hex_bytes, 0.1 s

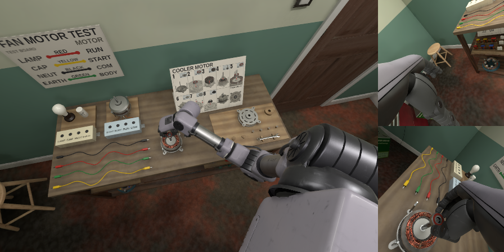R -101 809 331, 0 100 0, -100 0 -4, 24, tips 15 24 124, 22 64 125, 5 63 125, -12 42 56, -28 40 51. L -314 756 -351, 0 100 0, 91 0 -42, 96, tips 15 12 123, 26 -105 124, 5 -106 125, -16 -106 122, -40 -102 103. Base. Head -57 65. Camera 953, 0 91 42, 100 0 0

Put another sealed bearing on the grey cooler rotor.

80080083F800800800E6B800800800800800800800800800800800800800800800800800800800800800000800800800800800800800800800800800800800800800800800800800800
